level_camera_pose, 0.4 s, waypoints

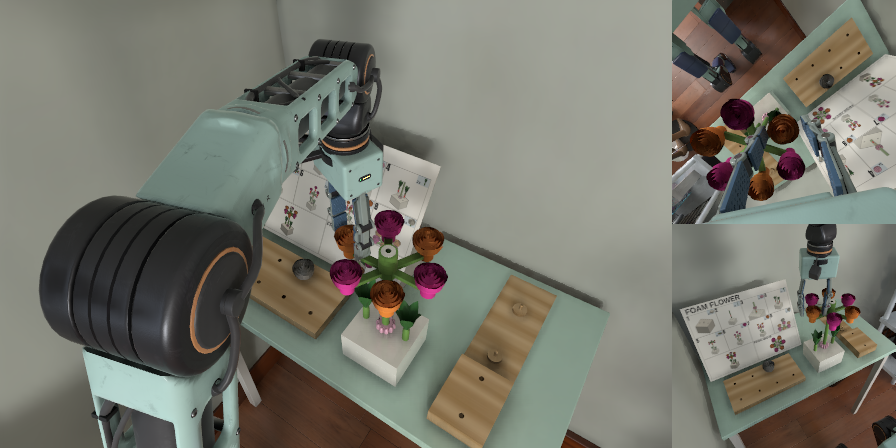R -9 548 492, 0 100 0, -49 0 87, 59. Base. Camera 842, -4 73 68, 100 6 0
R498637373500600500451500587059 B500500500

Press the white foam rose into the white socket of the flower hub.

R497631373500600500451500587060
